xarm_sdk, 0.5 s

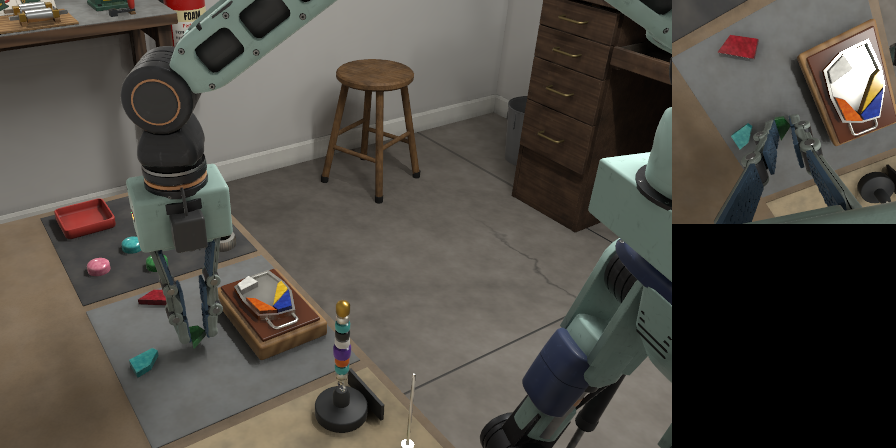R 625 -75 42, -1 0 -100, -99 -11 1, 18. Base. Camera 638 557 548, -24 -82 -52, -96 27 1
arm.set_servo_cartesian([624.5, -75.2, 42.0, 179.5, -0.1, -83.5])
arm.set_gripper_position(111)
base.move(0.0, 0.0, 0.0)

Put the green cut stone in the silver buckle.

arm.set_servo_cartesian([602.7, -87.5, 71.8, 175.0, 0.0, -33.0])
arm.set_gripper_position(90)
base.move(-0.1, 0.0, 0.0)
